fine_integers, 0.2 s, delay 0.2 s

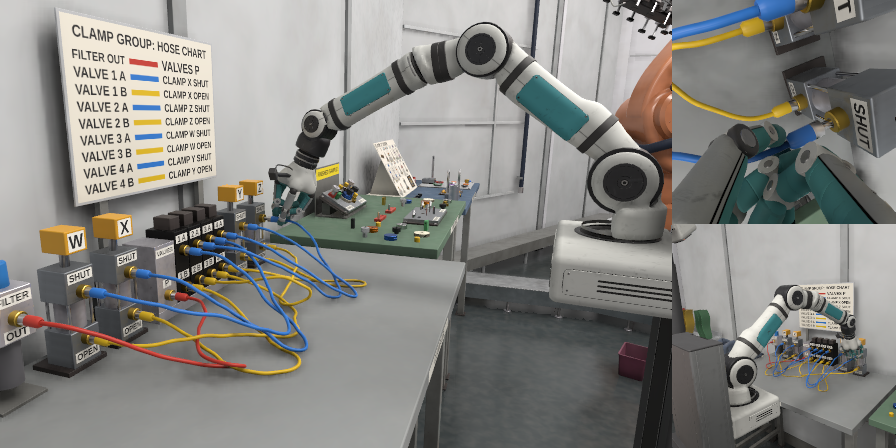R 801 -17 129, 38 7 -92, 39 -92 9, 19, tips 0 -11 148, -20 6 93, 19 26 147, -6 6 146, 13 4 124. Base. Camera 160 1069 393, 40 -89 -22, -91 -41 1
80091,-1715,12895,30024,6353,6247,1915,0,-1114,14790,-2005,628,9316,1907,2647,14689,-637,630,14633,1256,390,12364,0,0,0

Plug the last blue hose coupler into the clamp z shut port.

80401,-1665,12982,30015,6359,6255,425,0,-688,14577,-2002,616,9343,1959,2614,14683,-411,502,14591,1299,456,12217,-11,-3,-2
